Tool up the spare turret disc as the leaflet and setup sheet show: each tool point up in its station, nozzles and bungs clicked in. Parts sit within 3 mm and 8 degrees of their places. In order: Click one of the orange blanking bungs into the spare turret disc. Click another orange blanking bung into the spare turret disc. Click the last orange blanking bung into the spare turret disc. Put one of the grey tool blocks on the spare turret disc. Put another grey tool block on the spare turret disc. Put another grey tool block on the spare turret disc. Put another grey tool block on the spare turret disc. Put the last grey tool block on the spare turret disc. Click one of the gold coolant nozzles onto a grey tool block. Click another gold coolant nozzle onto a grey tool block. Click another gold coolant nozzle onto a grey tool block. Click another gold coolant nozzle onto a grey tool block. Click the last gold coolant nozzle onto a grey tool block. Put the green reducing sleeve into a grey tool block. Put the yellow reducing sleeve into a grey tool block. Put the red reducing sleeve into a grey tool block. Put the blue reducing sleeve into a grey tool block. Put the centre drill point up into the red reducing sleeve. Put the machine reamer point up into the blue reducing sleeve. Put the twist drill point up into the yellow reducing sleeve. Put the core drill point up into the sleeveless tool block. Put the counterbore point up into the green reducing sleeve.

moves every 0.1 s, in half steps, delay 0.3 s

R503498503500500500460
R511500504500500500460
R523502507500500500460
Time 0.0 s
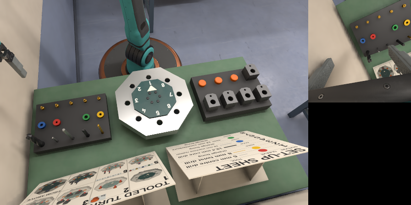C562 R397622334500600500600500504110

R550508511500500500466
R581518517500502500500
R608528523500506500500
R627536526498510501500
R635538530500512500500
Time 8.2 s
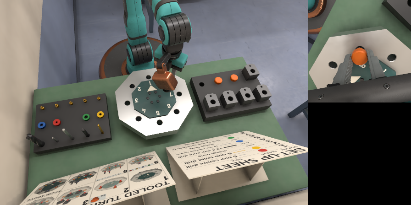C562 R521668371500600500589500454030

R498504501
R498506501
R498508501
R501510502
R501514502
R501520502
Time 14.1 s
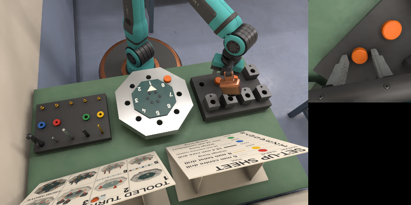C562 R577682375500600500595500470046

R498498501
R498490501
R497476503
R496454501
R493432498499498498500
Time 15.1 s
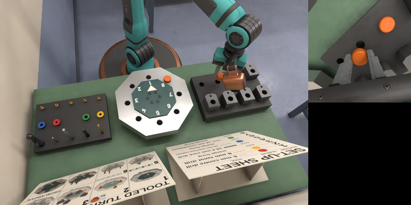C562 R573669372500600500598500479030

R387486408498408501500
R386490410498408501500
R384494411498408501500
R389498417498418501500
R401506425498438501500
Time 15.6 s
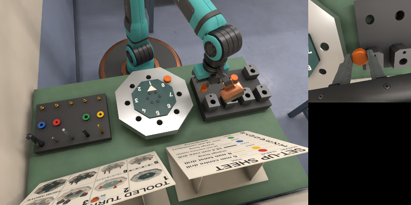C562 R548665351500600501589499545030

R425512445498462501500
R454518465498482501500
R479516484
R492510493
hold
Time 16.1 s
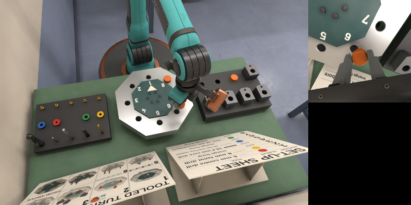C562 R529666335501600500561500579030

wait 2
R500502503
R501504502
R501506502
R501506502
R498508501
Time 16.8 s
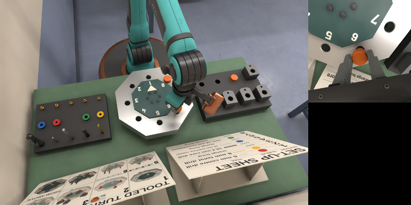C562 R528668334500600500561500579030

R498510501
R498514501
R498516501
R500522500
R500526500
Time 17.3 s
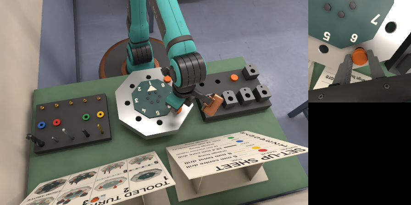C562 R528671334500600500561500579030

R500524500
R500522500
R500518500
R500516500
R500510500
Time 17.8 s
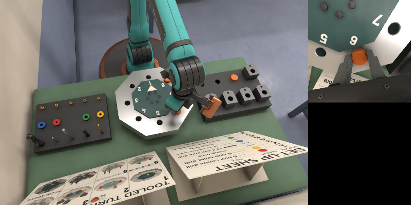C562 R528674334500600500561500579030

R500504500
R500502500
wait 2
R500500500500498500509
R500496500
R498494501500500500509
R500492503
R500492503498500501509
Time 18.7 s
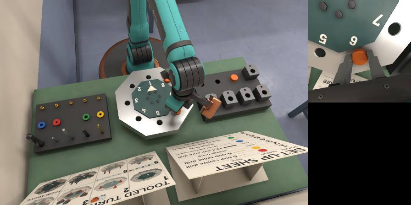C562 R528674334500600500561500579031

hold
R500494503500500500509
hold
hold
R498496501500500500515
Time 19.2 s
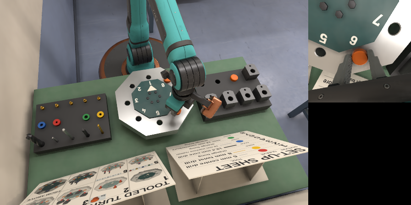C562 R528674334499600500561500579032

hold
R498496501
R501484502
R507470505
R530464522
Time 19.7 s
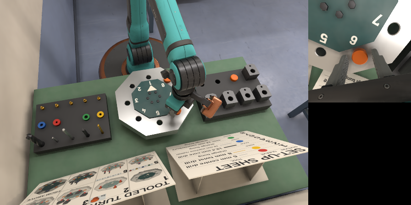C562 R528674334500600500561500579047

R561466541499498498500
R590476561499496498500
R605488572500496500500
R610500579500496500500
R611504580500496500500
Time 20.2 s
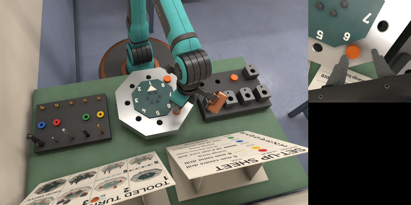C562 R535668339500600500560500580047

R608506580502494499500
R608506580502494499500
R607508578
R608510580500496497500
R608512577500496497500
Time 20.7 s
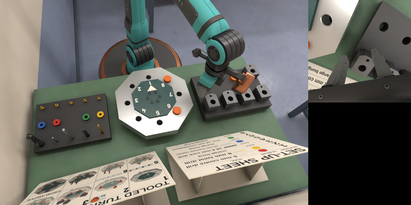C562 R560668356499600500557501582047

R604516575500496497500
R594520565502496499500
R581524556
R557524536
R534522519
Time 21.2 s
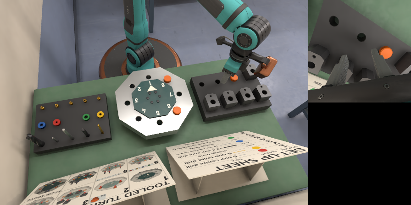C562 R584671374499600499555501584047

R512514508
R503506503
hold
hold
R499514498
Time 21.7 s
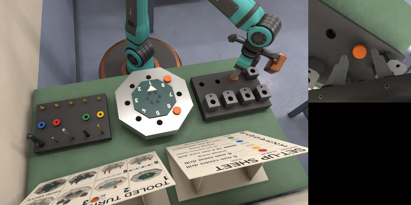C562 R594676380499600500554501584047

R500530497
R500536497
R500526500
R498514501
R498506501500500500460
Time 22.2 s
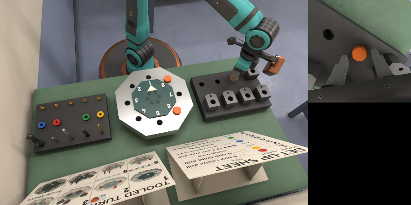C562 R595681379499600500554500584047

R500502500500500500460
R500498500499500498460
hold
R498496501
R500484500500500500500
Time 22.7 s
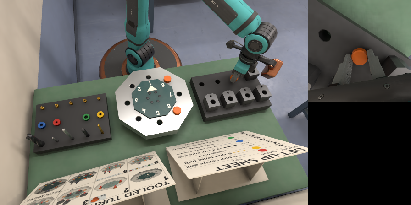C562 R595683379500600500554500584031

R500466500
R496442498
R486424496
R447424486500496500500
R406438476500490500500
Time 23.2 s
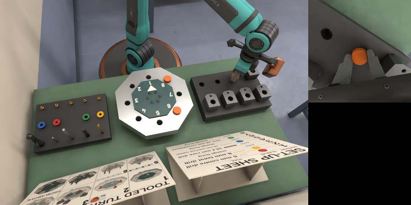C562 R595678379500600500554500584031

R374458468500482500500
R360472467500476500500
R353482462498472501500
R348488458498470501500
R348490455500470503500
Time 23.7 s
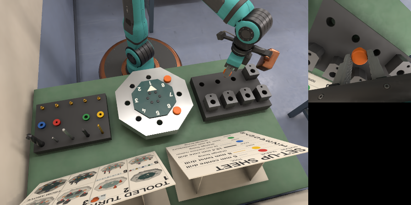C562 R575666373501600500545499589031

R350490454500470503500
R353490452498472504500
R353490452497472503500
R353492452500470503500
R351492453500470503500
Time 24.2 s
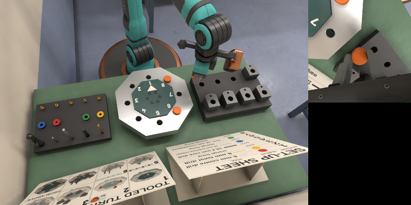C562 R541663362501600500524499597031

R349490453500470503500
R347490454498472504500
R348496455498472504500
R355506460500476503500
R376518467500482503500
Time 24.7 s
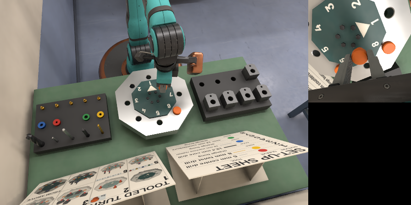C562 R508661350501600500500500600031

R402526477500488503500
R437530486
R468528492
R490518498
R497508500
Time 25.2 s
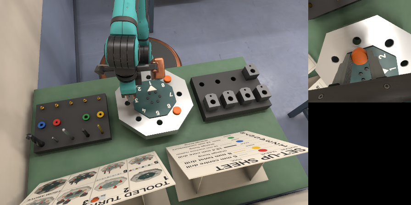C562 R482665343501600500487500599031

hold
hold
hold
hold
hold
R503500500
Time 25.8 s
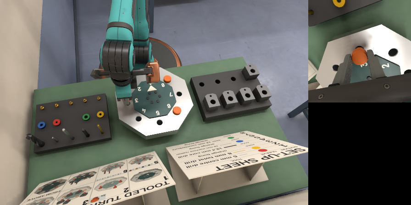C562 R481668342500600500487500599031

R503504500
R503506500
R501508502
R500508503
R500508503
R500512503
R501516502
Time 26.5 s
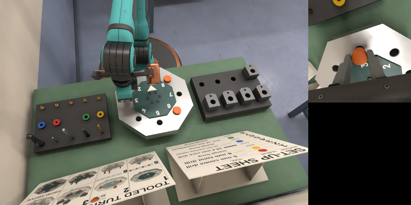C562 R481670342500600500487500599031

R501522502
R501526502
R500524503
R498522501
hold
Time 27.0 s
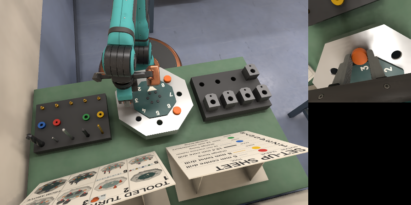C562 R481673342500600500487500599031

hold
R500508503
R500502503
R500500503
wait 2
R500498503500500500509
R500496503
R500494503
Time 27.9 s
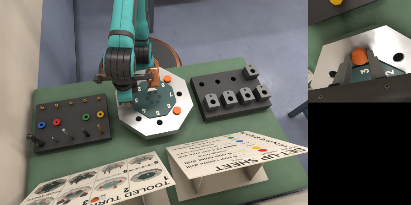C562 R481675342500600500487500599031

R500492503500500500509
hold
R500492503500500500509
hold
hold
hold
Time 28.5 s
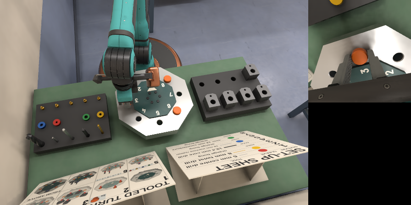C562 R481674342500600500487500599032

R500496503500500500515
R500496503500500500514
hold
R500498500
R500490500500500500526
R501478502
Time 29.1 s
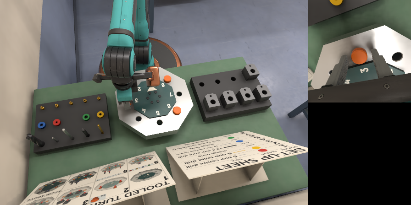C562 R481674342500600500487500599046

R520468502
R549462504
R585466503500498500500
R613474504500496500500
R630486505500494500500
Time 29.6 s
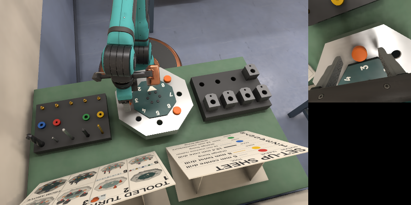C562 R483670342500600500487500599072

R640490505
R644494507500496500500
R643494505500494497500
R643496505500494497500
R643496508500494497500
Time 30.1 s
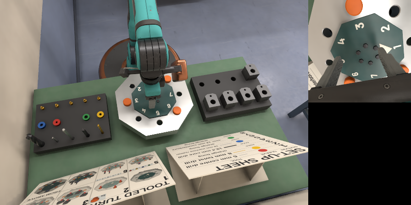C562 R510665343499600500484500599072

R645498511
R644498512500494497500
R632504511
R613512506
R583520505
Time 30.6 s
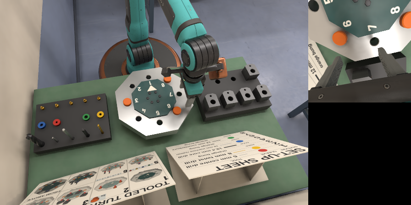C562 R542665345499600500481500598072

R551522503
R525518503
hold
hold
R500498503
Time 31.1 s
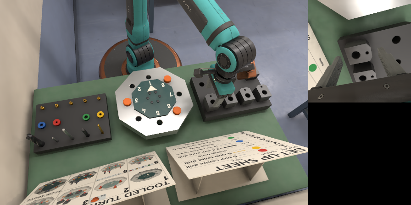C562 R563669346500600500479500598072

hold
hold
R500520500500498500500
R502540499
R502548499
R501538502
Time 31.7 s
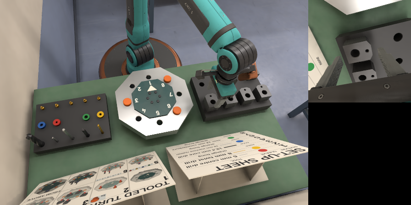C562 R564670347500600500479500598072

R500522503
R500510503
R498502501
hold
R498498501500500500460
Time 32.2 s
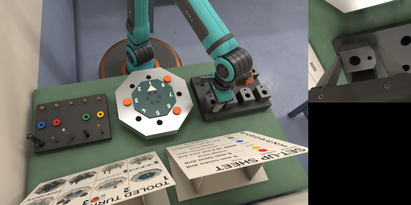C562 R565679346500600500478500598072

R498498501500500500460
R498498501500500500460
R498498501500500500490
R498496501498500501490
R498484501498500501490
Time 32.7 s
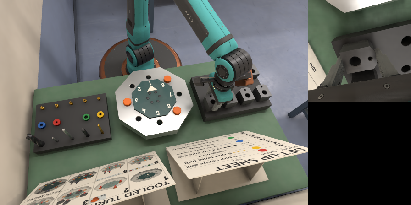C562 R565679346500600500478500598058

R498468501
R498440501499500498500
R497418503
R491400505
R479400509
R449412523
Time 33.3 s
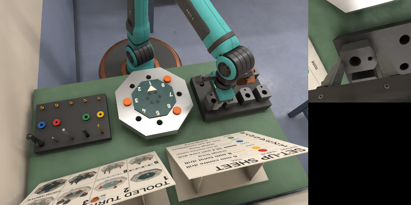C562 R565673346500600500478500598058

R416432539
R391452552
R382466557
R380476558
R379478557
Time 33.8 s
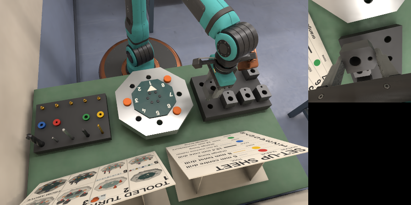C562 R554655351500600500478500598058

R380480558
R380484558
R380492558
R379502557
R392514551
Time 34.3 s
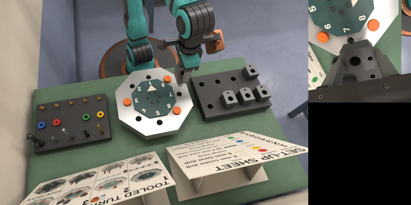C562 R527651363501600500478500598058

R411524543
R443528531
R469526519
R489516509
hold
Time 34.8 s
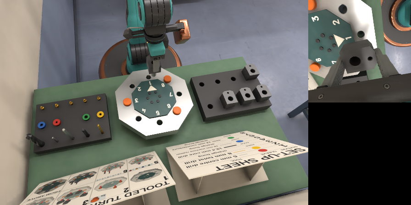C562 R503654374501600500478501598058

hold
hold
R501498502
R503502500
R503506500
R501506502
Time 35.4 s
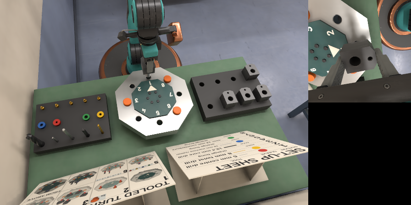C562 R500658376500600500478500598058

R498504501
R498504501
R500512503
R501520502
R501526502
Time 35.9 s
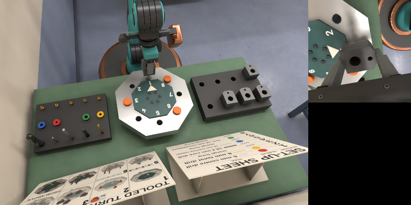C562 R500661375500600500478500598058

R500524500
R498522501
R500522503
R500518503
R500512503
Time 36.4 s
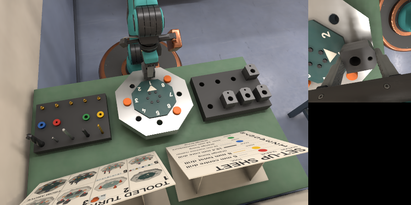C562 R501666375500600500478500598058

hold
hold
R500502503500500500514
hold
hold
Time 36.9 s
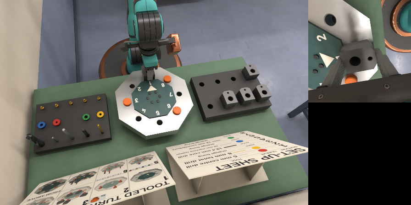C562 R501670375500600500478500598058

R498500501
R498496501
R498484501
R504468502
R523450494
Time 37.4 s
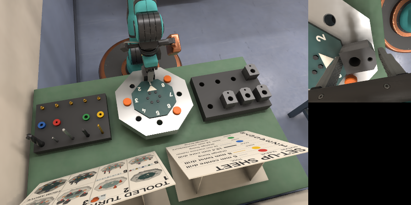C562 R500671376500600500478500598072

R551442484
R594456470
R628478464
R644496458
R644504456
